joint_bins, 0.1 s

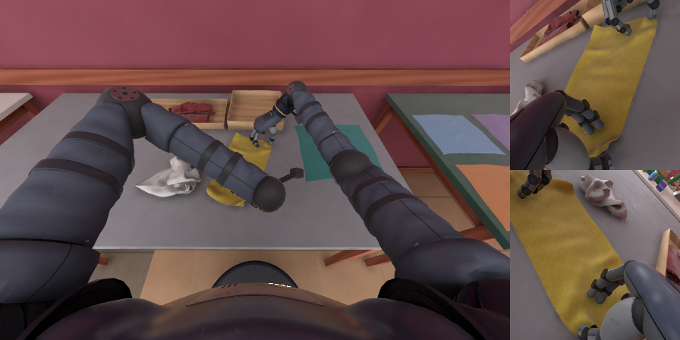R joints 62 4 -35 44 71 -93 -79, 622 -36 18, -1 2 -100, -24 97 2, 35, tips 15 21 124, 24 72 125, 6 72 125, -10 40 66, -21 39 59. L joints 91 6 -113 121 60 -104 150, 386 19 19, 2 2 -100, -85 -53 -3, 32, tips 15 -23 124, 24 -70 126, 6 -71 126, -10 -40 66, -21 -39 59. Torso joints 621. Base. Head 0 54. Camera 123 0 522, 58 0 -81, 0 -100 0

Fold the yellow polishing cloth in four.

129 127 128 125 128 128 127 94 128 128 128 128 128 128 128 128 128 128 128 128 128 128 128 127 128 127 128 127 128 129 85 128 128 128 128 128 128 128 128 128 128 128 128 128 128 128 128 128 128 128 128 128
